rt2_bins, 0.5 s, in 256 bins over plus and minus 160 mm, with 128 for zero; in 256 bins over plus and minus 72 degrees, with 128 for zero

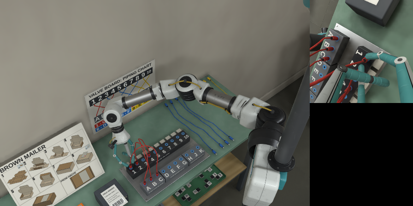R 594 -89 91, -32 23 -92, 75 -53 -39, 46, tips 0 53 154, 15 9 200, -15 9 199. Base. Camera 153 752 1565, 23 -63 -74, -95 -32 -2

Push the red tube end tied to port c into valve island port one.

0 128 127 127 128 127 128 187 128 128 128 128 128 128 128 128 128 128 128 128
